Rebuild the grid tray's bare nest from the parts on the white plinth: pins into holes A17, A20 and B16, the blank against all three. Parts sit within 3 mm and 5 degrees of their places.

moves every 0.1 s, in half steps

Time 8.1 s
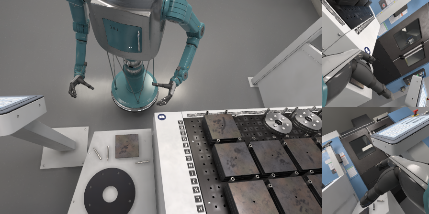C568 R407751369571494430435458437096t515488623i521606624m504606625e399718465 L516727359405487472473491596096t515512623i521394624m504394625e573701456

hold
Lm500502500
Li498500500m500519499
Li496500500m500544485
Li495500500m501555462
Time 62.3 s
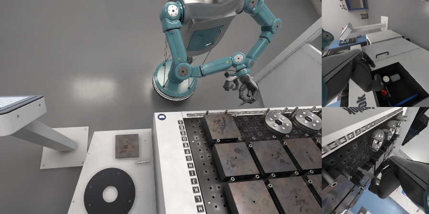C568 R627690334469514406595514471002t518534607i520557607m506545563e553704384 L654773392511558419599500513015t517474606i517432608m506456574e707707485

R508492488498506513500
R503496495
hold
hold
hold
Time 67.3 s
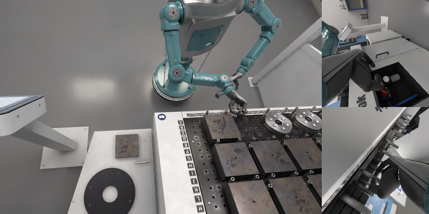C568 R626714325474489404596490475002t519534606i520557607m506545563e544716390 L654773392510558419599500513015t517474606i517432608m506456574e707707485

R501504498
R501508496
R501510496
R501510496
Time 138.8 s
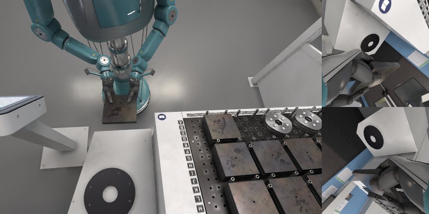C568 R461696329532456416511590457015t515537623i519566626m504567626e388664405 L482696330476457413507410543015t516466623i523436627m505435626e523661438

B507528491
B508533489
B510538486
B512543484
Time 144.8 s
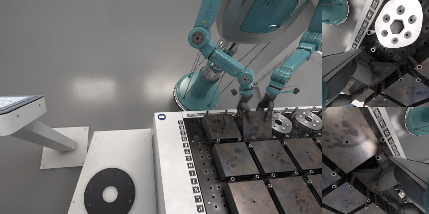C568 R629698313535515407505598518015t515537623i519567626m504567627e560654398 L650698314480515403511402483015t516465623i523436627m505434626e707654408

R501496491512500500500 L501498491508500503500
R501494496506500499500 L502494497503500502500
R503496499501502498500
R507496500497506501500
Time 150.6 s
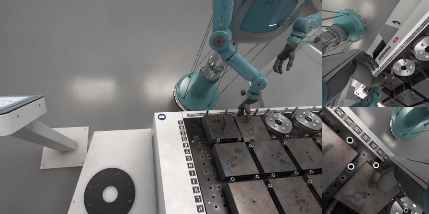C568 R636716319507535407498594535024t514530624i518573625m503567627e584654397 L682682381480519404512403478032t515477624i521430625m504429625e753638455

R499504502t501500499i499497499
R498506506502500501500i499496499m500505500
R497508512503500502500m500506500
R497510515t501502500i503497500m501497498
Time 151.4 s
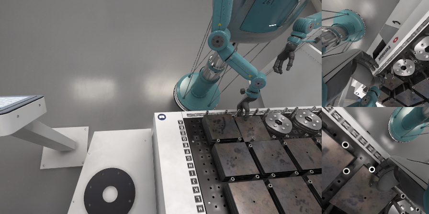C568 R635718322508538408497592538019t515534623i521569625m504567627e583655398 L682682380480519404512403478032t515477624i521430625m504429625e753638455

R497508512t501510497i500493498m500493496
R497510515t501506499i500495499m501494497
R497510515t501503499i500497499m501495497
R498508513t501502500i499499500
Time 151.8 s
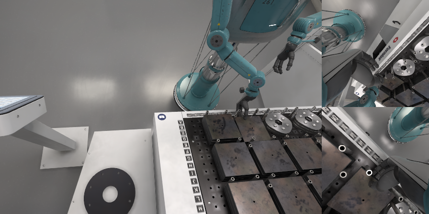C568 R635719325507539408497592539017t515534623i521568624m504566626e583655399 L682682381480519404512403478032t515477624i521430625m504429625e753638455

R496508509t501501500i499501500m500496497
R498504506t500492502i500498501m500502500
R498504506
R499502504
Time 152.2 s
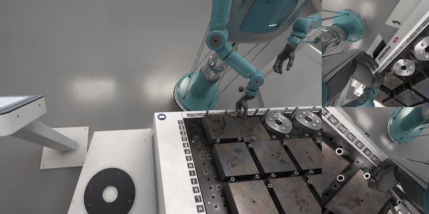C568 R635720326507538408497592538022t515529624i521566625m505564624e582656401 L682682380480519404512403478032t515477624i521430625m504429625e753638455

Rm499503501
L500500500
hold
R499500502m500503502
R498494518m500504502
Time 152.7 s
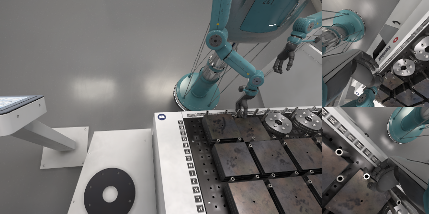C568 R635719327507539408497592538023t515527625i521566625m504566626e582656401 L682682381480519404512403478032t515477624i521430625m504429625e753638455

R496486536e480516527
R493482551m500500499
R488482559m500498499
R470486571
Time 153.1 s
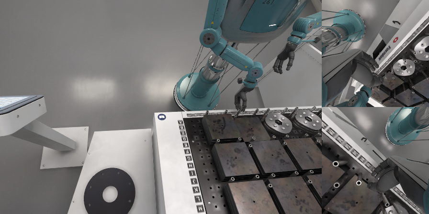C568 R633716338508539408497592538024t515527625i521566625m504567626e576660407 L682682381480519404512403478032t515477624i521430625m504429625e753638455

R452490581
R439494586
R436496587
R438496584
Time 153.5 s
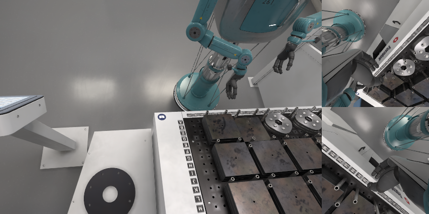C568 R620715356508539408497592539023t515527625i521566625m504566625e560663418 L682682381479519404512403478032t515477624i521430625m504429625e753637455

R443496575
R454498559
R468498541
R484500521
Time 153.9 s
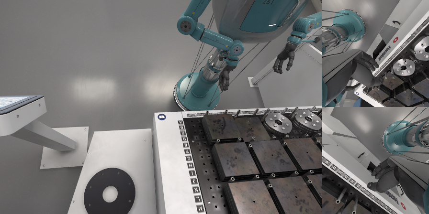C568 R612714367508539408497592538023t515527625i521566625m504566625e549661427 L682682381480519404512403478032t515477624i521430625m504429625e753637455

hold
R500500500
hold
hold
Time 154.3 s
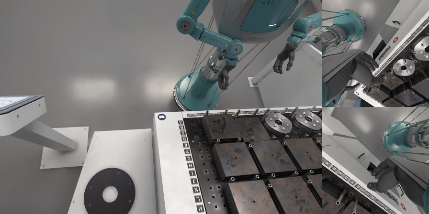C568 R612714367507538408497592538023t515527625i521566625m504566625e548661428 L682682381480519404512403478032t515477624i521430625m504429625e753638455

hold
hold
hold
hold
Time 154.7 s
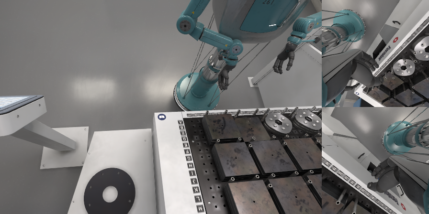C568 R612714367507538408497592538023t515527625i521566625m504566625e548661428 L682682381480519404512403478032t515477624i521430625m504429625e753638455

done
